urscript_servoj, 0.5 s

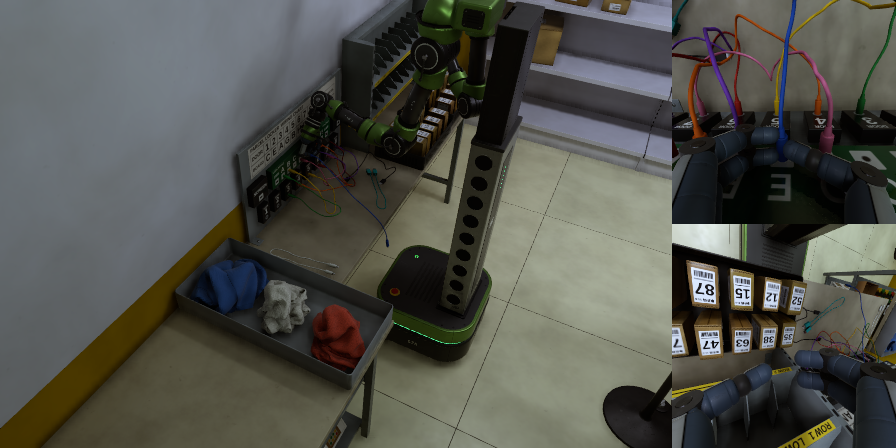R joints 39 -17 143 -1 -108 -138, 299 -322 314, 10 46 -88, -24 87 43, 22, tips 0 -20 130, 12 18 131, -12 19 130. L joints -8 9 94 -37 -95 -94, 547 219 189, 10 -6 -99, 13 99 -5, 3, tips 0 8 127, 12 -13 131, -12 -12 131. Torso joints 760. Base. Camera -423 1809 1490, 35 -66 -67, -88 -48 1
servoj([0.6784, -0.2947, 2.4920, -0.0130, -1.8767, -2.4022]) # right
rq_move(211) # right
set_thumb([0.000, -0.020, 0.130]) # right
set_index([0.012, 0.018, 0.131]) # right
set_middle([-0.012, 0.019, 0.130]) # right
servoj([-0.1316, 0.1564, 1.6337, -0.6518, -1.6632, -1.6387]) # left
rq_move(249) # left
set_thumb([0.000, 0.008, 0.127]) # left
set_index([0.012, -0.013, 0.131]) # left
set_middle([-0.012, -0.012, 0.131]) # left
set_torso([0.760])
set_base([0.000, 0.000, 0.0000])

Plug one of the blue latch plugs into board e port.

set_index([0.012, 0.019, 0.131]) # right
set_middle([-0.012, 0.019, 0.131]) # right
servoj([-0.1313, 0.1566, 1.6338, -0.6515, -1.6640, -1.6399]) # left
rq_move(241) # left
set_thumb([0.000, 0.010, 0.127]) # left
set_index([0.012, -0.016, 0.131]) # left
set_middle([-0.012, -0.014, 0.131]) # left
set_base([0.000, 0.000, 0.0001])
